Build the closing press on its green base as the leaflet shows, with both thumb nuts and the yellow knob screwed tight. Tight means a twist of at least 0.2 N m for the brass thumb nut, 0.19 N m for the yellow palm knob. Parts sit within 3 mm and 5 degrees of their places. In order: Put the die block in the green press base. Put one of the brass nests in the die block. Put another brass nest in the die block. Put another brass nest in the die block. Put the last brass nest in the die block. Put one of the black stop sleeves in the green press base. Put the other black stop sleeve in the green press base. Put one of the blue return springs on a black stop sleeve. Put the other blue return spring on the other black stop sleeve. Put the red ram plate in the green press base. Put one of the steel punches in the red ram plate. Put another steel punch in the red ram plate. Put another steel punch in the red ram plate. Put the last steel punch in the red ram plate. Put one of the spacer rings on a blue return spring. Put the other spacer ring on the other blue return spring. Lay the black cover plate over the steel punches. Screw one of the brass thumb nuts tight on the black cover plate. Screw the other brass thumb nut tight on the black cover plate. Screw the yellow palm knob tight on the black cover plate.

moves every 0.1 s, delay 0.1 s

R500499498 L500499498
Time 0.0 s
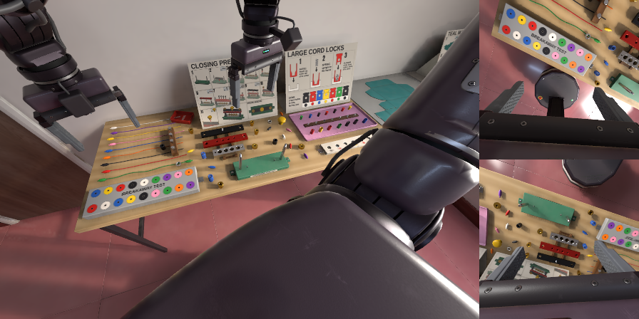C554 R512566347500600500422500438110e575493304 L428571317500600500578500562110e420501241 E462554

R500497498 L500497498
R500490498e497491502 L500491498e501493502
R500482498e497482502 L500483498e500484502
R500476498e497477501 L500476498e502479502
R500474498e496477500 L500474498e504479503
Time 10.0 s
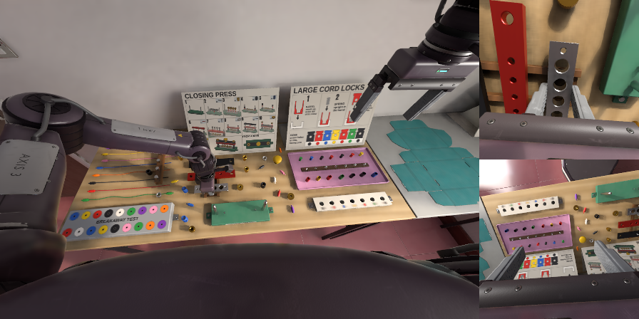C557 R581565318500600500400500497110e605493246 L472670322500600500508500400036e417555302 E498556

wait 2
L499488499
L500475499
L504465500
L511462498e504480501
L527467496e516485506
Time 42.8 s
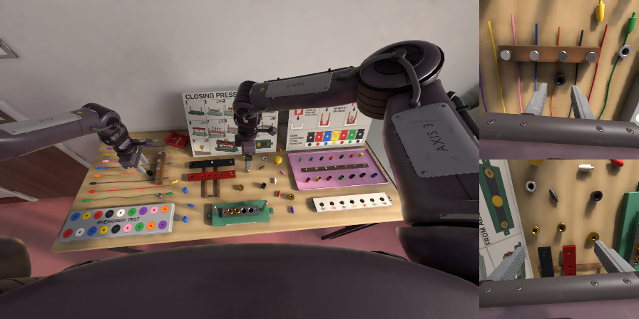C557 R510644347500600500509500400110e565539310 L397660343500600500509500400038e388551280 E498556

R501517516500500500460
R501526525500500500460
R500529529500500500460
R500524524500500500460
R500515516501500500462
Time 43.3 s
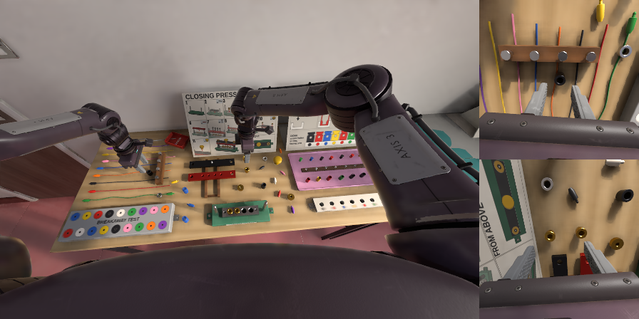C557 R509656359500600499509499400070e556548310 L397660343500600500509500400038e388551279 E498556

R502507507e489514499
Re496510500
hold
hold
hold
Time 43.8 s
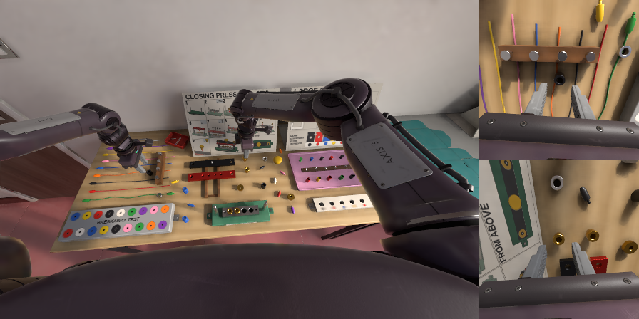C557 R510659362500600500509500400039e552554310 L397660343500600500509500400038e388551280 E498556

hold
R501511499
R501522499
R501525498e488527495
R501520498e488524496
R502512498e490514496
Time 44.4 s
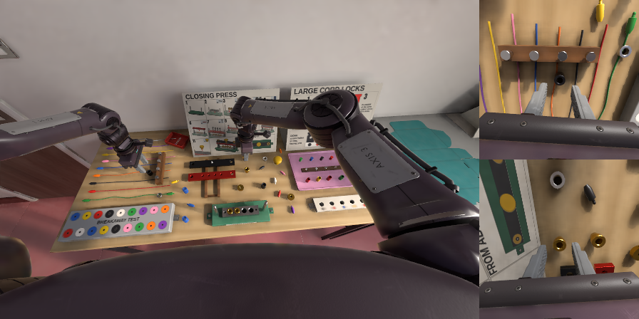C557 R509667363500600500509500400039e549561309 L398660343500600500509500400038e388551280 E498556

hold
R501499498
R501499498500500500461
hold
hold
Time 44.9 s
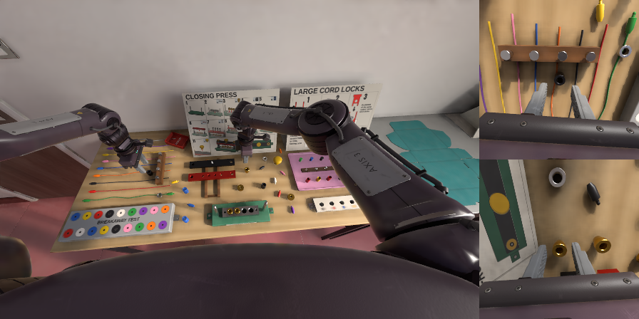C557 R509671363500600500509500400039e548564309 L397660343500600500509500400038e388551280 E498556

hold
hold
hold
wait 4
R503498497
hold
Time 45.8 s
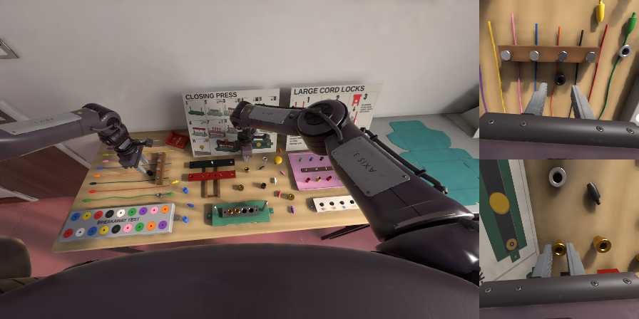C557 R509671363500600500509500400021e548564309 L398660343500600500509500400038e388551280 E498556

hold
hold
R501486498
R501472497
R501463495
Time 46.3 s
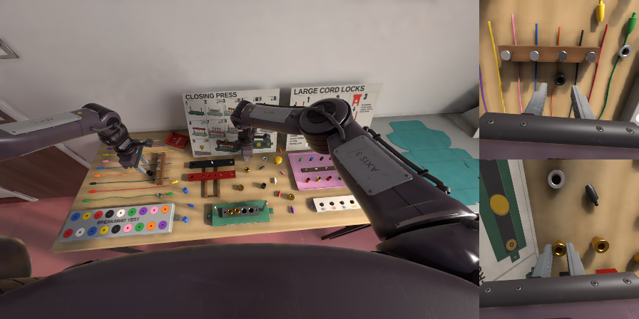C557 R510668362500600500509500400021e550562309 L398660343500600500509500400038e388551279 E498556

R501463489
R502474474
R501489458e526487500 Le503502505
R500497445e527493499
R499499438e524497498
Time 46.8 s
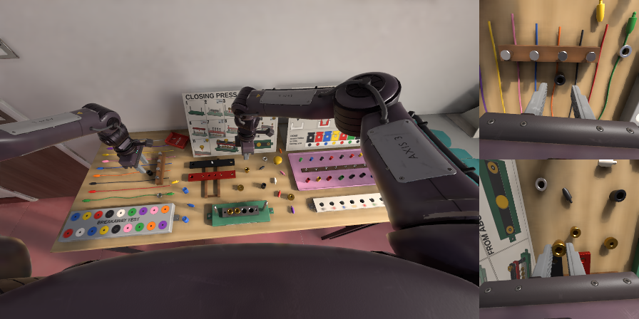C557 R510654355500600500509500400021e563551311 L398660343500600500509500400038e388551279 E498556

R499500435e520501498
R498500435e514502498
R499501435e509504499
R499500437e504504500
R500503443
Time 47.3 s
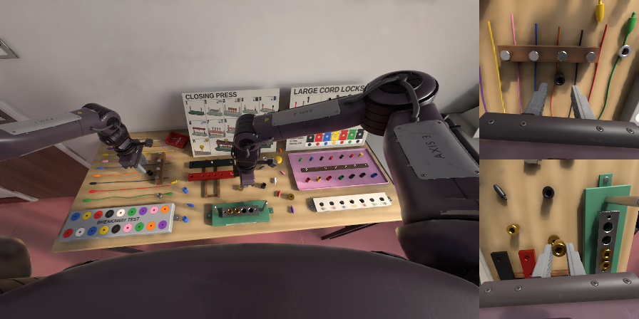C557 R508654318500600501509501400021e573550310 L397660344500600500509500400038e388551280 E498556

R500506453
R500511470
R500515486
R501510495
R501503498
